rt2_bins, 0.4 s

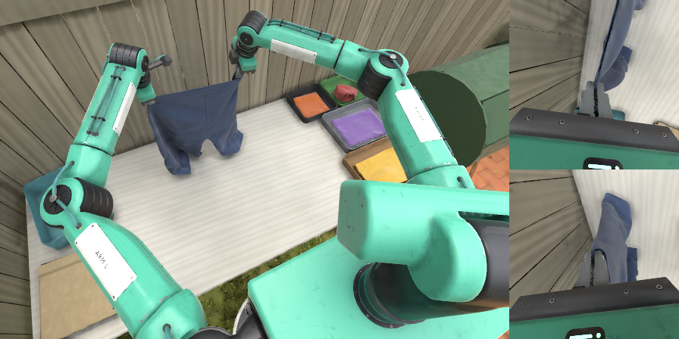R 825 -123 437, 35 9 -93, -94 10 -34, 3. L 826 188 438, 34 -5 -94, -94 0 -34, 3. Base. Camera 90 186 1067, 47 -25 -85, -44 -90 2

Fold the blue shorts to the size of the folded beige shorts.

0 128 128 128 128 128 128 251 128 128 128 128 128 128 249 128 128 128
